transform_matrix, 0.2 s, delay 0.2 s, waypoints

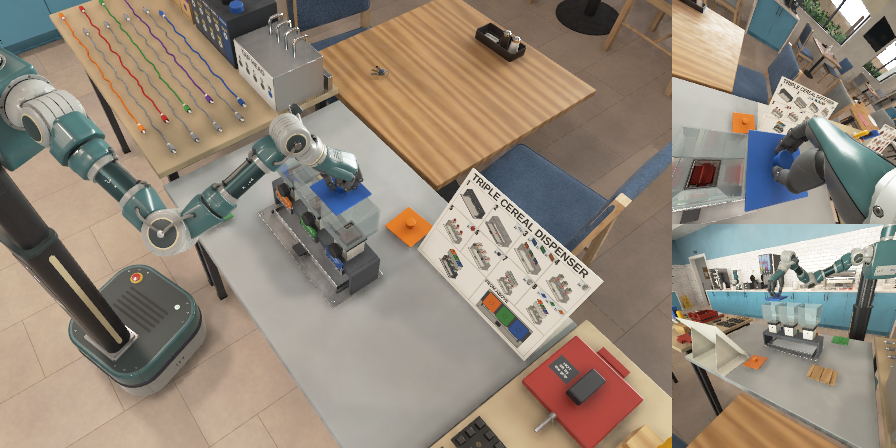R 381 -679 354, 1 0 -100, 68 -73 1, 17, tips 15 32 124, 24 61 125, 6 65 125, -10 43 56, -22 42 50. Base. Camera -283 -1125 1320, 48 33 -82, 57 -82 0
matrix: 0.733 0.680 0.008 0.381 0.680 -0.733 -0.003 -0.679 0.004 0.008 -1.000 0.354; gripper: 0.017; thumb: 0.015 0.032 0.124; index: 0.024 0.061 0.125; middle: 0.006 0.065 0.125; ring: -0.010 0.043 0.056; little: -0.022 0.042 0.050
base: 0.000 0.000 0.000

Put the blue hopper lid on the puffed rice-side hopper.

matrix: 0.735 0.678 0.014 0.378 0.679 -0.734 -0.014 -0.712 0.001 0.020 -1.000 0.348; gripper: 0.002; thumb: 0.016 0.043 0.121; index: 0.023 0.056 0.124; middle: 0.006 0.058 0.123; little: -0.021 0.040 0.052
